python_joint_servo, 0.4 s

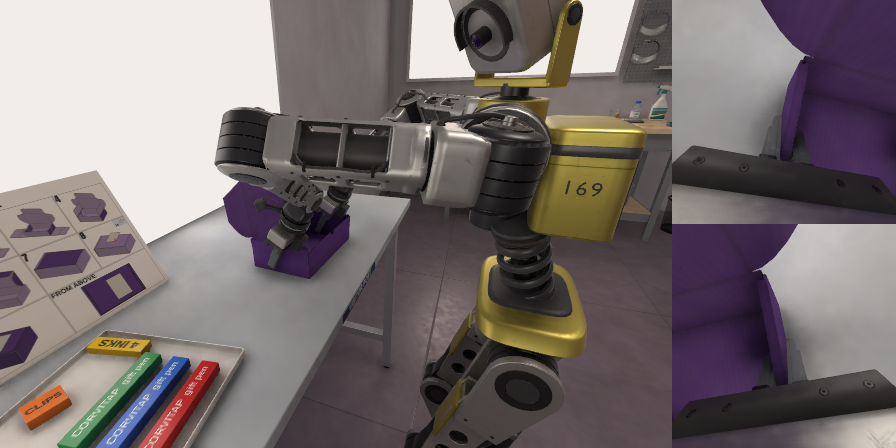R joints 96 38 -125 107 52 -53 87, 503 -171 23, 48 0 -88, 0 -100 0, 9. L joints 97 18 -123 98 58 -58 97, 507 63 30, 49 1 -87, 2 -100 0, 9. Torso joints 444. Base. Camera 49 643 438, 41 -82 -40, -90 -43 -3
right.servo_j([1.684, 0.665, -2.179, 1.859, 0.907, -0.917, 1.524])
right.gripper.move(0.009)
left.servo_j([1.686, 0.311, -2.146, 1.717, 1.013, -1.011, 1.699])
left.gripper.move(0.009)
torso.move(0.444)
base.move(0.000, 0.000, 0.000)

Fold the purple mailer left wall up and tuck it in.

right.servo_j([1.641, 0.653, -2.187, 1.841, 0.831, -0.902, 1.574])
right.gripper.move(0.001)
left.servo_j([1.659, 0.297, -2.150, 1.687, 0.982, -1.001, 1.710])
left.gripper.move(0.004)
torso.move(0.443)
